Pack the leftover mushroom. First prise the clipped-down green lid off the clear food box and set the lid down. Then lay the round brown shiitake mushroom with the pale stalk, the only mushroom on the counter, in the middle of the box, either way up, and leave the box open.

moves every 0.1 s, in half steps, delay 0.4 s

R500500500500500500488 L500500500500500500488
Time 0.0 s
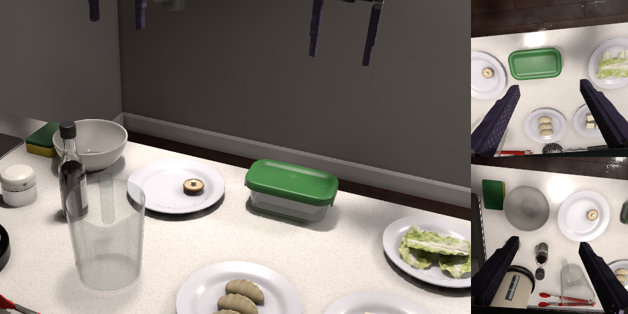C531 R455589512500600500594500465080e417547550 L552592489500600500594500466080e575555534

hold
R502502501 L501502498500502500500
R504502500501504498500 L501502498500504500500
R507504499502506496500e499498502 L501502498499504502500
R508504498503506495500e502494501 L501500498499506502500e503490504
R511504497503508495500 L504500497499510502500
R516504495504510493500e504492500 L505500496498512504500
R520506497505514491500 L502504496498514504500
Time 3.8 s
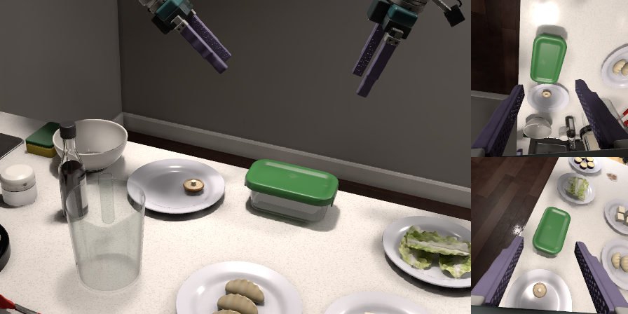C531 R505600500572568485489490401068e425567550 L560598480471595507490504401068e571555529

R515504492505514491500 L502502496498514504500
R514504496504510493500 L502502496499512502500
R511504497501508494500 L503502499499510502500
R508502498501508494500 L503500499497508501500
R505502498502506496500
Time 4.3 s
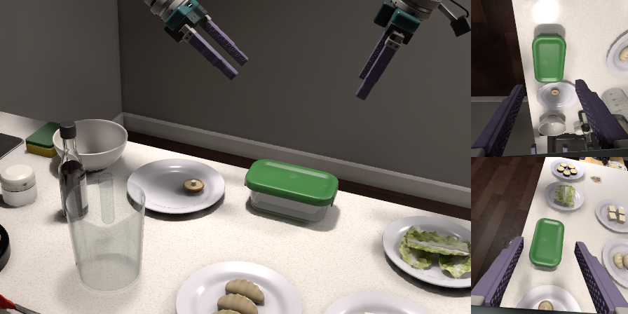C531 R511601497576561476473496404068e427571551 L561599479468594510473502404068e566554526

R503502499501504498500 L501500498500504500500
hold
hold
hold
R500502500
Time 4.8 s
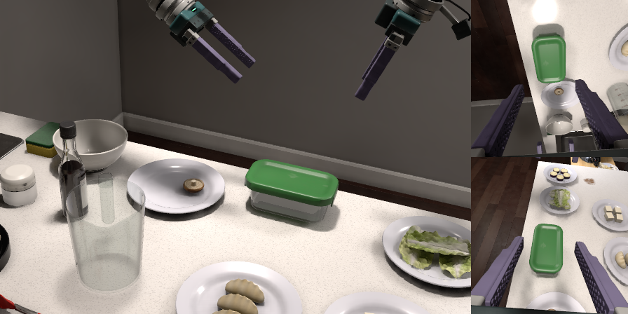C531 R513602497577558473466500406068e427573552 L561600479468594511467500406068e564553524

R500508500e502510501 L500506500e504506502
R500516500e502518501 L500516500e504516502
R500526500e500528500 L502528501e504528502
R500538500e500538500 L500538500e502540501
R500548500e500546500 L500548500e502548501
R500556500e501552503 L499556502e502552501
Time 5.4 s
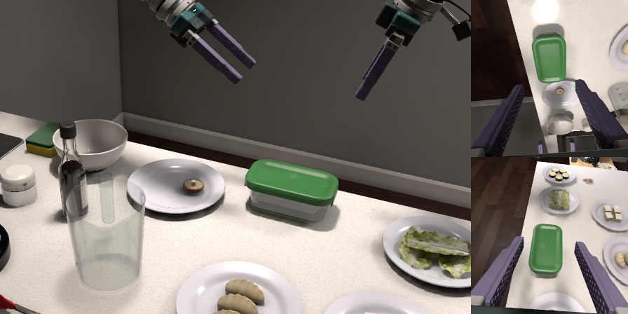C531 R513603496577558472466500406068e427574552 L561600479468594512466500406068e563553523

R500554500e501550503 L500554500e504550502
R500548500e500546500 L500546500e502546501
R500544500e500544500 L501544498e500546500
R500544500e500544500 L500544500e500546500
R499542502e500542500 L500542500e500542500
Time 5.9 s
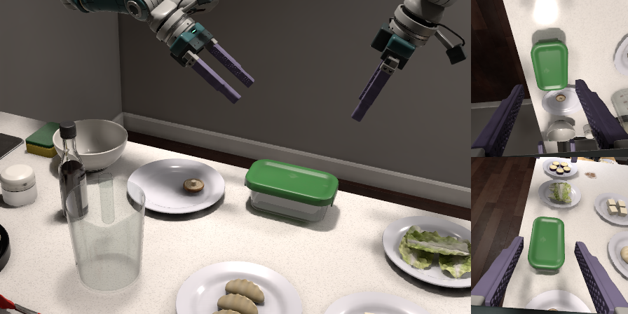C531 R513614496577558472466500406068e427584552 L561611479468594512466500406068e564563524

R500540500e500540500 L500540500e502540501
R500542500e500542500 L500542500e502540501
R500542500e500542500 L500542500e500542500
R500542500e500542500 L500542500e500542500
R500540500e500542500 L500540500e500542500
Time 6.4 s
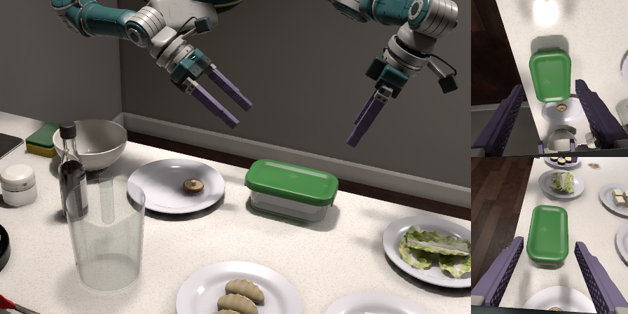C531 R513625497577558472466500406068e427596552 L561622479468594512466500406068e564574524

R500542500e500542500 L500542500e500544500
R500542500e500542500 L500542500e500542500
R500542500e500542500 L500542500e500542500
R500542500e500542500 L500542500e500542500
R500540500e500540500 L500542500e500542500
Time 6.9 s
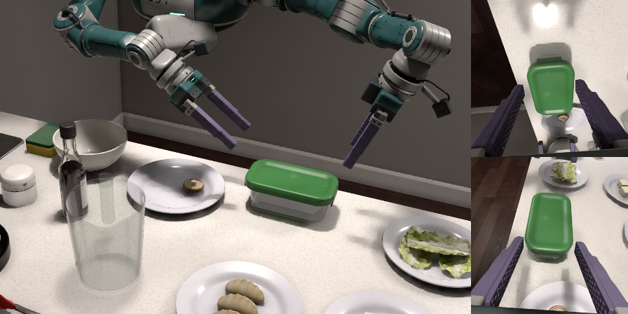C531 R513636496577558472466500406068e427607552 L561633479468594512466500406068e564585524

R500540500e500540500 L500542500e500540500
R500540500e500540500 L500540500e500540500
R500536500e498538499 L500534500e500538500
R500528500e499536497 L500528500e498536499
R500518500e499524497 L500518500e498524499
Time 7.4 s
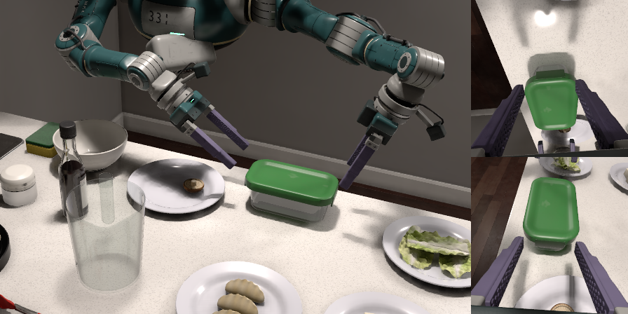C531 R513647497577558472466500406068e427617552 L561644479468594512466500406068e564596524

hold
hold
hold
hold
hold
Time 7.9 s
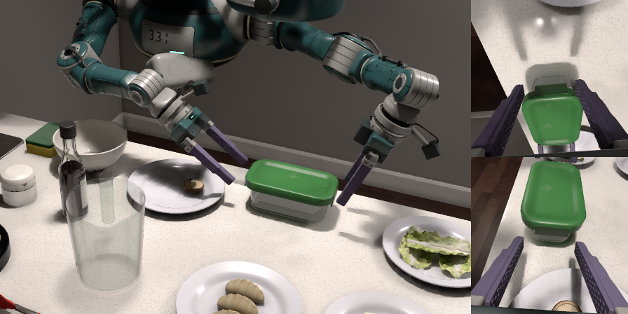C531 R513655497577558472466500406068e427626552 L561652479468594512466500406068e564605524

hold
E501488
E505461
E508428
E511402
E512394
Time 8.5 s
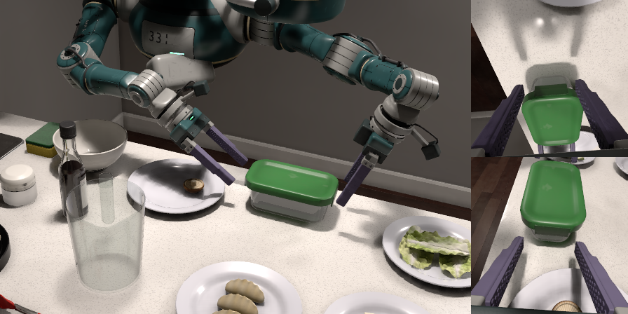C531 R513655497577558472466500406068e427626552 L561652479468594512466500406068e564605524

E511407
E507439
hold
hold
hold
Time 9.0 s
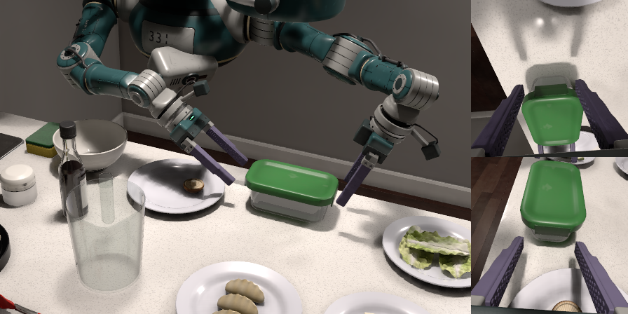C531 R513655497577558472466500406068e427626552 L561652479468594512466500406068e564605524

hold
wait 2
R500500500500500500490 L500500500500500500490
R500502500
R501502498 L500502500
R502502497 L498504499
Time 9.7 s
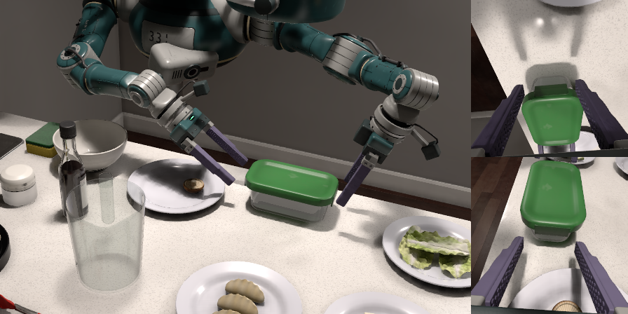C531 R513655497577558472466500406068e427626552 L561652479468594512466500406068e564605524

R504502498 L497506501
R507502497 L496508500
R508504498 L496510500
R509504496 L496512500
R508508495 L496512500
R509508496 L494510501
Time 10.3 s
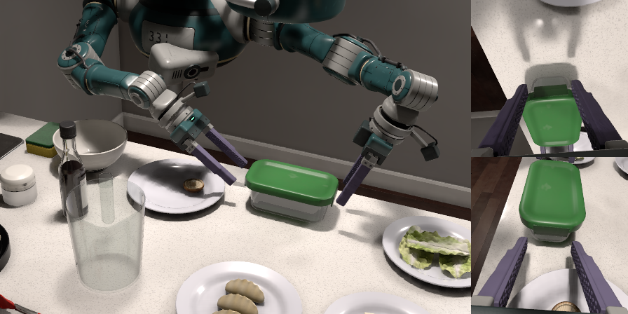C531 R513655496577558472466500406058e428626552 L561653479468594512466500406058e564605524

R509506496 L494510501
R508504495 L496510502
R506504494 L496512502
R507504497 L496512502
R507504497 L496510502
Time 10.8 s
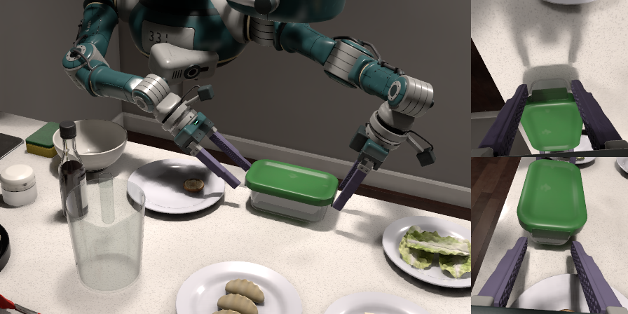C531 R515656495577558472466500406058e431626551 L560655479468594512466500406058e565607525

R506504499 L496508502
R503504499 L497506501
L499504502
hold
R502500501
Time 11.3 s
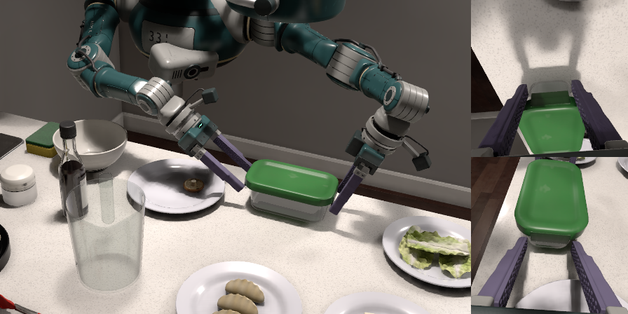C531 R517658494577558472466500406058e433626551 L559658479468594512466500406058e566609526

hold
hold
R501500498
R504500498500500500486 L497500501500500500487
R504500498
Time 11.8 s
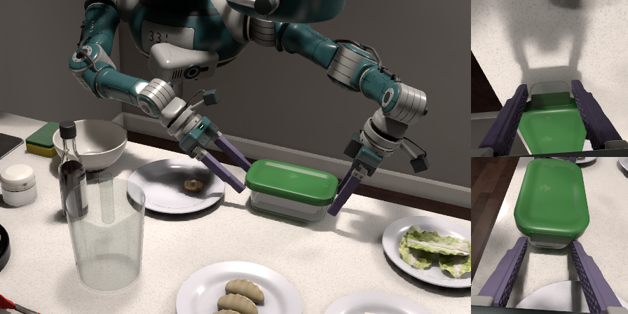C531 R518658494577558472466500406058e434626551 L558659480468594512466500406058e567610526

hold
hold
L500500500500500500493
R498500499500500500491
hold
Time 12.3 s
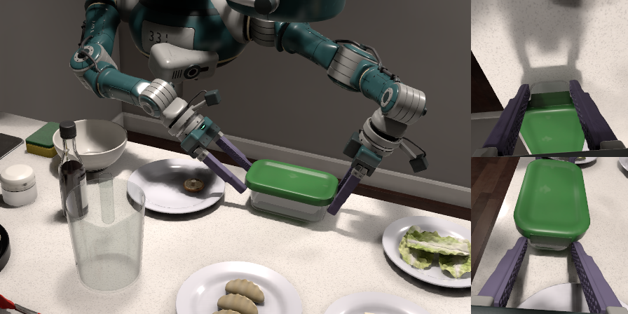C531 R519658494577558472466500406054e434626551 L558659480468594512466500406050e567610527

hold
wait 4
R500500500502500501500 L501500498498500499500
R500500500502500504500 L503500499498500496500
R499500502503502507500 L503500499497500493500
R497500501504502509500 L503498499496500491500
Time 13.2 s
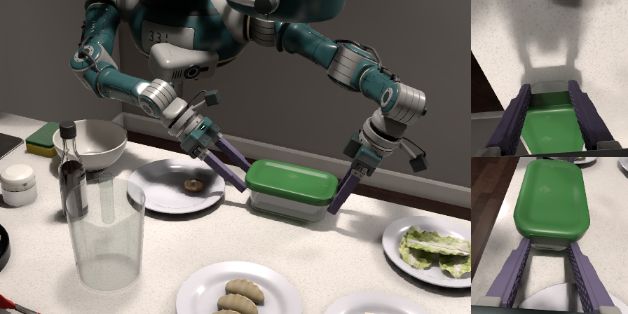C531 R519658494577558472466500406049e435626551 L558659480468594512466500406049e567610527

R497498501504500509500 L501498498496500491500
R497498501504500509500 L504498498496500491500
R496500502505500508500 L504498498496500491500
R496500502504500509500 L505500496496500491500
R496500502504500509500 L503500495496500491500
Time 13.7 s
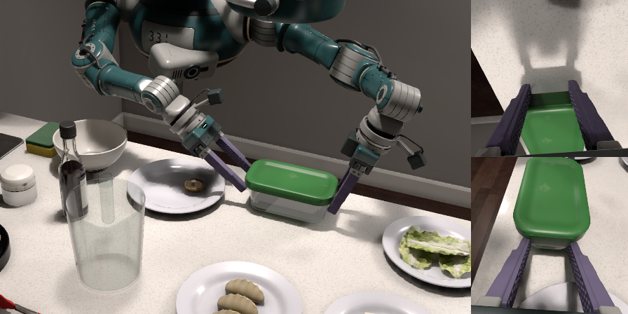C531 R518658494574561473465500406049e435625551 L558659480472595510466500406049e568610528

R496500502504498509500 L505500496496500491500
R496500502502498508500 L506500499496498491500
R496500502502498508500 L506500499496498491500
R496500502503498507500
L506500499499500494500
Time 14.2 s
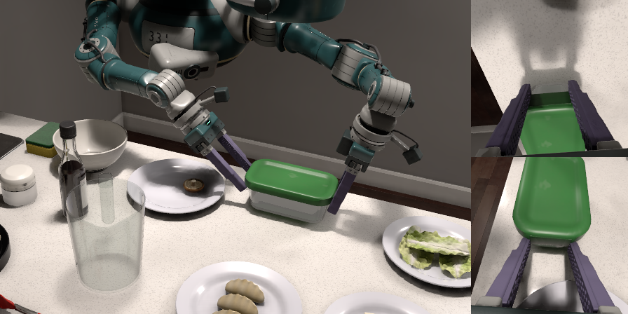C531 R518658494570567474465500406049e438621549 L558659479478597508465500406049e570610529

hold
hold
hold
L507500497
R494500501
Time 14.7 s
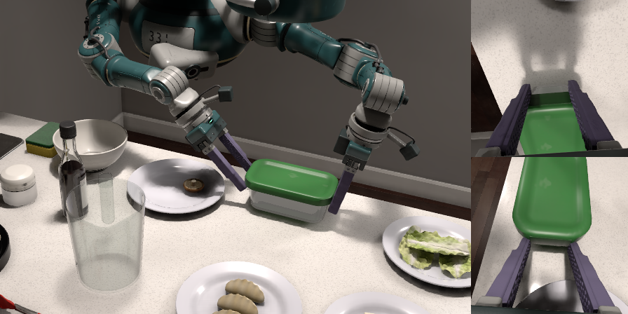C531 R518658494567570475465500406049e440619549 L558659479483598507466500406049e571610530

L507500497
R492500502
L508500498
hold
L511500497
R491500504
L511500497
hold
L512500496
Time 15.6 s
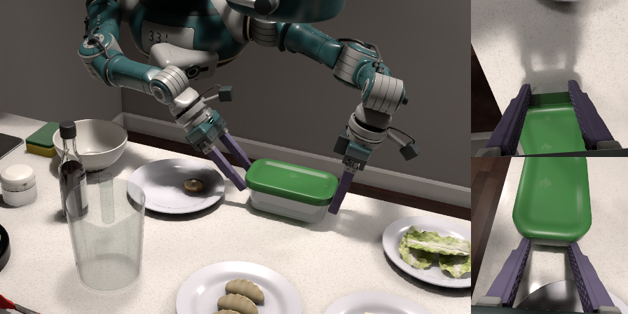C531 R518658494567570475465500406049e440619549 L558659479482598507465500406049e570610530

R489500503 L514500497
hold
R487502502
hold
L515500498
R486502503
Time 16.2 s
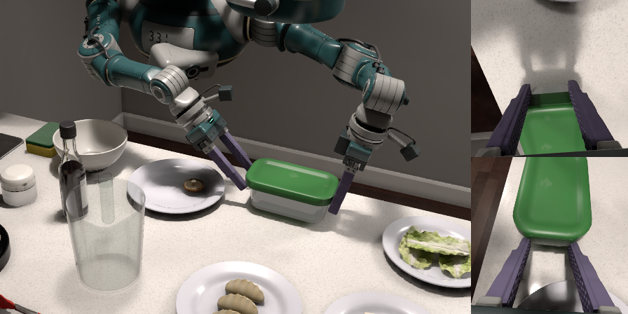C531 R518658494567570475465500406049e439619549 L559659479482598507465500406049e570610529

hold
hold
R499500497501500503500 L500500500499498497500
hold
hold
L500500500
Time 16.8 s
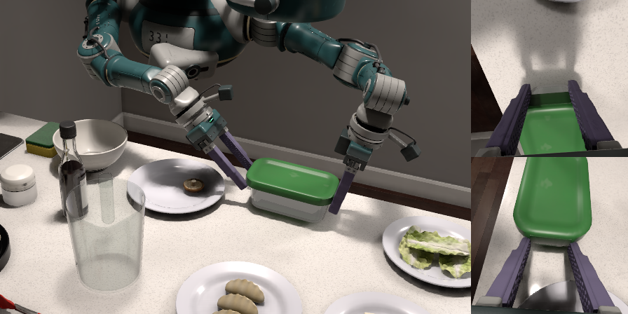C531 R519658495567570475466500406049e439619549 L559659479482598507464500407049e570610530

hold
R501500498
R499502497500502500531 L502500501499498497490
hold
R499502497 L500502500
L501502498
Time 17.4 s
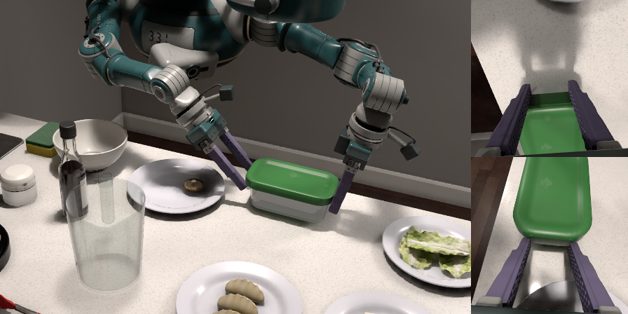C531 R518658495567571476466500406049e440619549 L559659479482598507465500406049e571610530

hold
hold
hold
hold
hold
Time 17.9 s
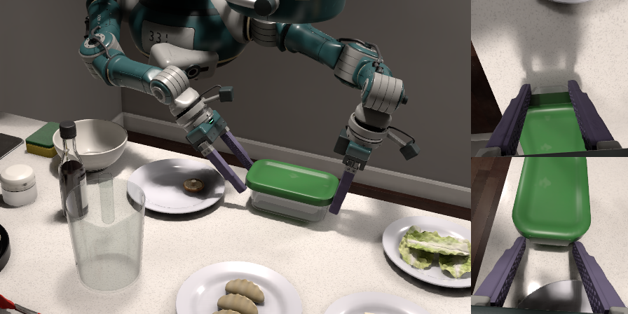C531 R518658494566571476466500406067e440619549 L559659479483598506466500406049e571610530

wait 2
Re496486495
Re495476492
Re491472495
R500500500e496478495
R503504499499500497500e497488498
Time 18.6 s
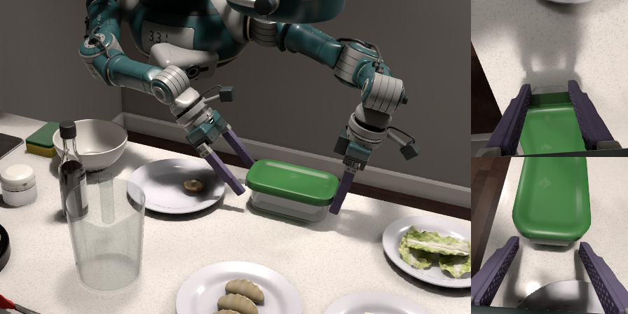C531 R518658494566571476465500406080e440619549 L559659479483598506466500406049e571610530

R506506499
R505508496499500494500
R507508497
R505508496499500494500
R507506497
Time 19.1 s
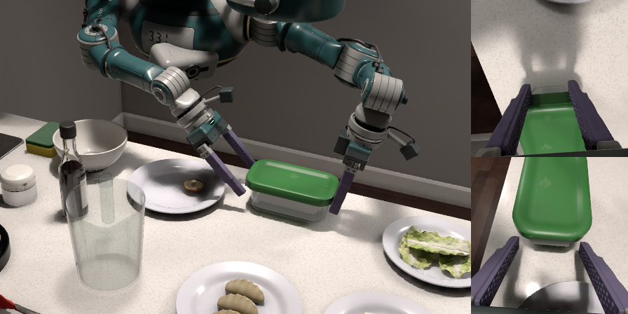C531 R519658494567570475465500406080e439614548 L559659479483598506466500406049e571610530

R507506497498500496500
R508506498496500495500
R510508499497500493500
R509508496499500494500
R509508496
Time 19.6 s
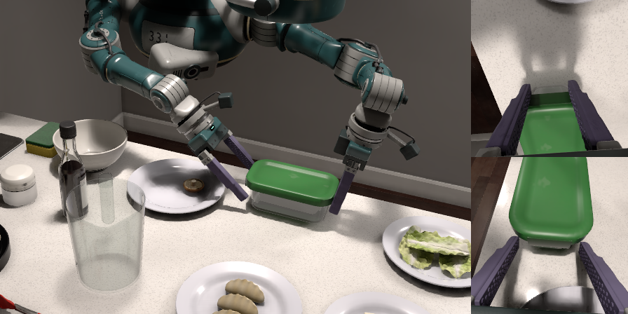C531 R520661493570567475465501406080e440616548 L559659479483598506466500406049e571610530

R508508498498500496500
R507506500499500494500
R506506499499500494500
R508506498499500494500
R508506498498500496500
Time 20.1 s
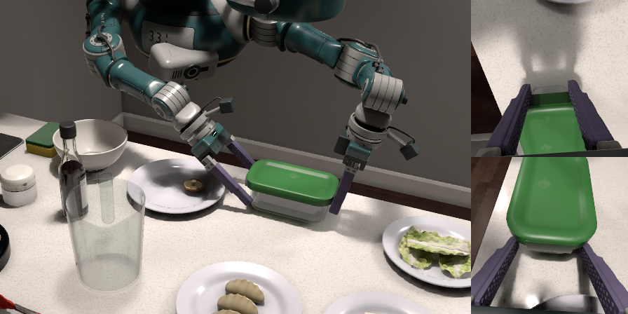C531 R523662493572564474466500406080e441618549 L559659479483598506466500406049e571610530

R507504497498500496500
R505506496498500496500
R505506496499500494500
R507504497
R503504499499500497500
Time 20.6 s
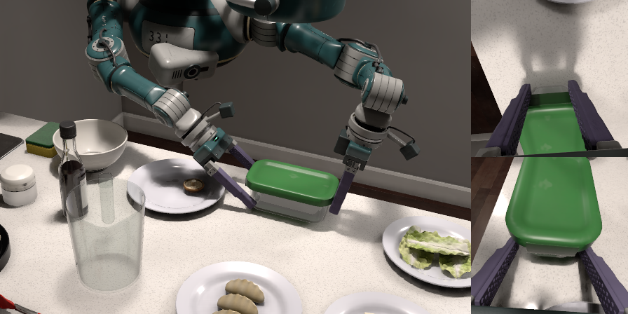C531 R524664492575560473466500406080e443621550 L559659479483598506466500406049e571610530

hold
hold
hold
R501500498500500500480
hold
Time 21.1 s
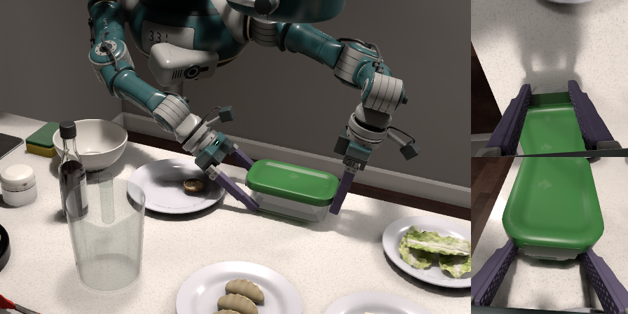C531 R526665492577557472466500406080e444623551 L559659479483598506466500406049e571610530

hold
R498500499
hold
hold
hold
hold
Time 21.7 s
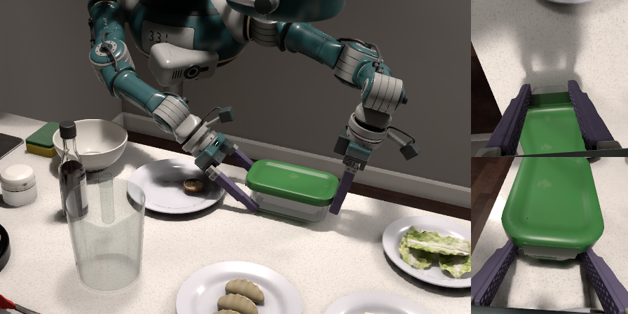C531 R526665491577557472466500406080e444623551 L559659479483598506466500406049e571610530

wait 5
R500498500
R497498501 L502498501
R497500501
R498502499 L501498498
L501498498
hold
L502498501
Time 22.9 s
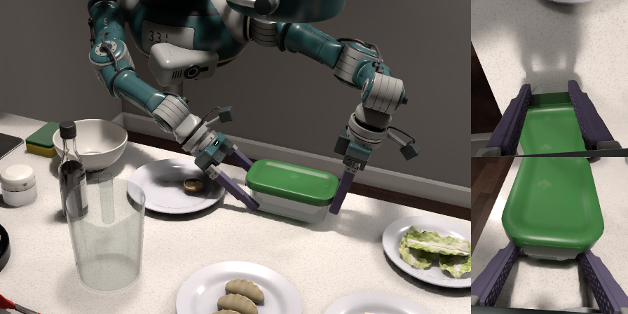C531 R525665492577557472466500406074e444623551 L559659479483598506466500406049e571610530

R498504499 L502498501
L503496499
R497504501
hold
hold
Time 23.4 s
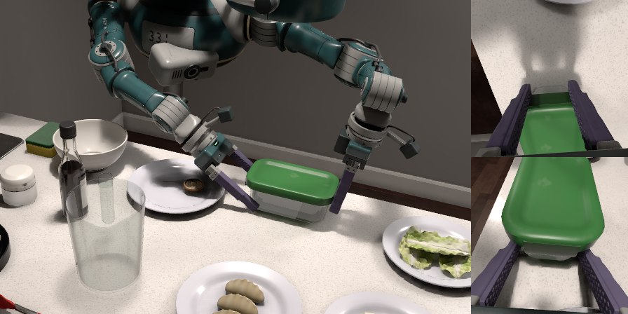C531 R525665491577557472466500406074e444623551 L559658479484599506466500406049e571610530

L502498501
L502496501
L503496499
L503496499
R496504500
L506496499
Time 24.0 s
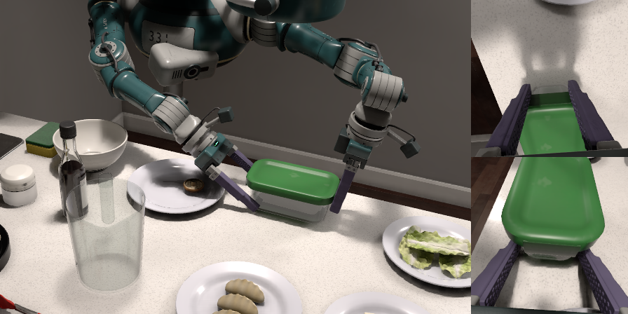C531 R526665491577557472466500406074e444623551 L559658479484599506466500406049e571610530

hold
hold
hold
L502496501
L501496503
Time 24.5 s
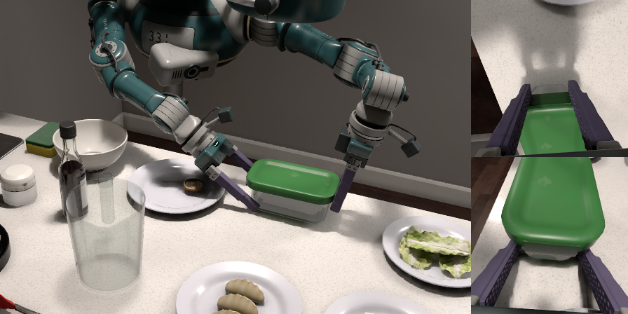C531 R526665491577557472466500406074e445623551 L559657479484598506466500406049e570610530

R497504501 L499496502
R497502501 L498498503
L497496501
L497494501
L498490499
L498490499
L499490502
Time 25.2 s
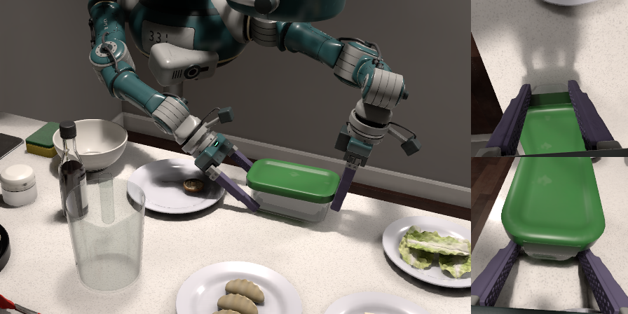C531 R526665491577557472466500406074e445623551 L559657479484599506466500406049e571610530

L499490502
L499490502
L500490500
L500490500
L500492500
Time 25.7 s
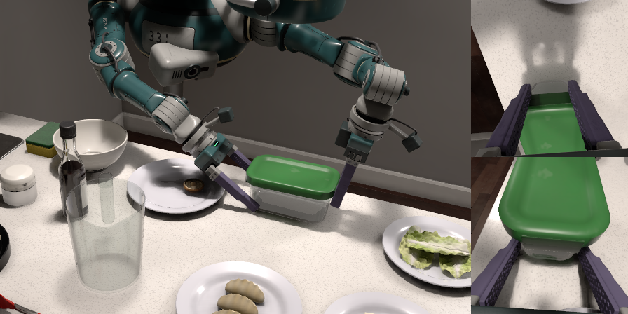C531 R526665491577557472466500406074e444623551 L559655479484598506466500406049e570609529

L500494500
L500494500
hold
hold
hold
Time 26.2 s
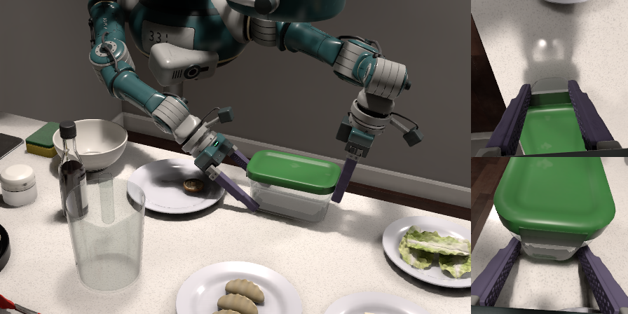C531 R525665491577557472466500406074e444623551 L559652479484598506466500406049e570608529

R498502499499500502514
hold
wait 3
R502500501
hold
hold
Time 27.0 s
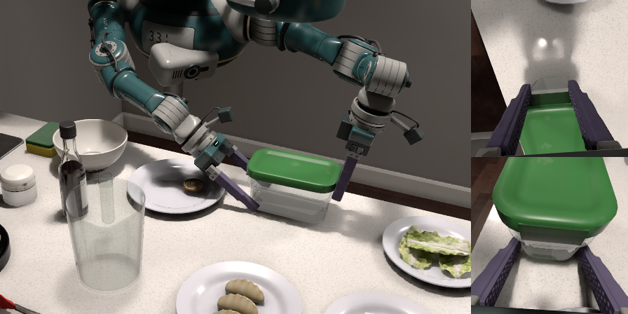C531 R525665491577557472466500406078e444623551 L559651479484598506466500406049e570608529

L500498500
R497500501 L500496500
R494498501 L500496500
R491496504 L499496502
R488492504 L499494502
R484490507 L500494500
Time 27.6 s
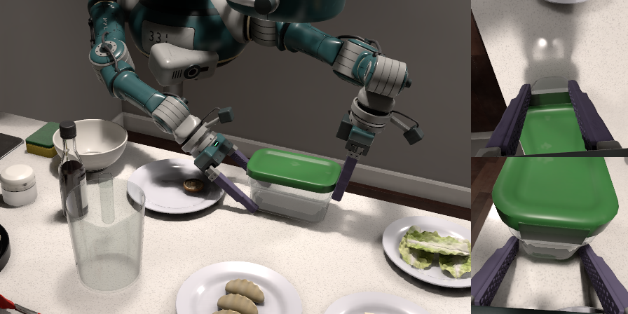C531 R525666491577557472466500406080e444623551 L559651479484598506466500406049e570608529

R480488509 L500494500
R475486510 L500494500
R469482512 L498494499
R468482513 L498494496
R466480514 L495494497500498500500
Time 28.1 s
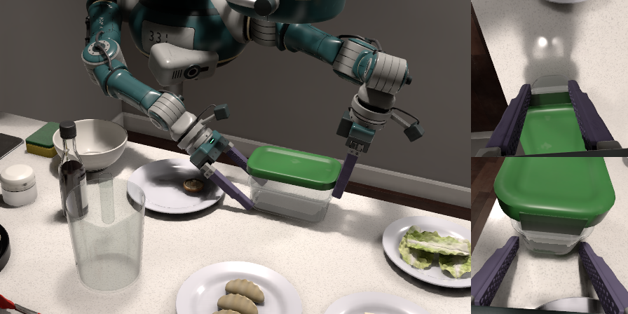C531 R523664492577558472466500406080e440623550 L559650479484598506466500406049e570607529

R463480515 L493496496
R459478517 L490498496500496500500
R458476519 L490498494500494500500
R455472519 L488498493500494500500
R453472518 L485500491500492500500
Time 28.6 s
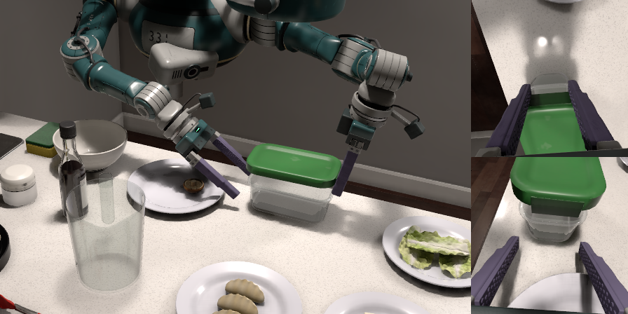C531 R515660495577557472466499406080e428621550 L558648479483598506466500406049e569607528

R452470517 L481500488500492500500
R448468520 L478500486500490500500
R445468520 L476500485500490500500
R445470520 L475500487498488499500
R446470518 L472500488498488499500
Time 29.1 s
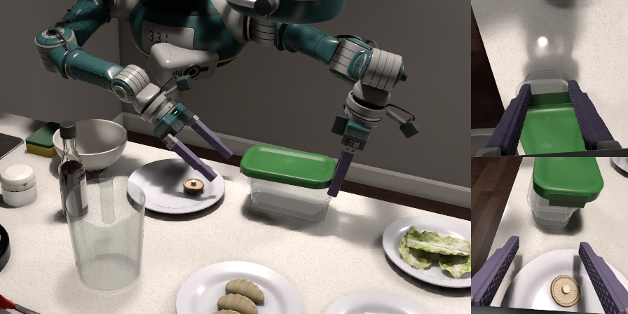C531 R504653500577558472466499406080e415617552 L556648477483598505471500404049e567607527

R443472519 L471500487500488500500
R442472521 L470500484500488500500
R444474522 L469498481500486500500
R446476523 L470498479500486500500
R448476520 L469498481500488500500
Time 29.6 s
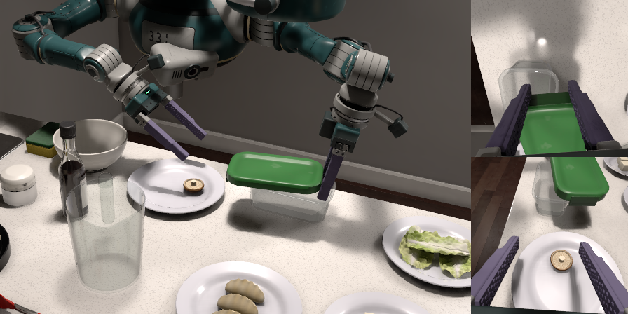C531 R490645505577557471466499406080e402613558 L549648474484599503480500402049e564607524

R448476520 L471500482498488499500
R451476519 L472500480498486499500
R454480517 L472500480500486500500
R461482514e478486529 L473502483500488500500
R467486512 L473502486498490499500
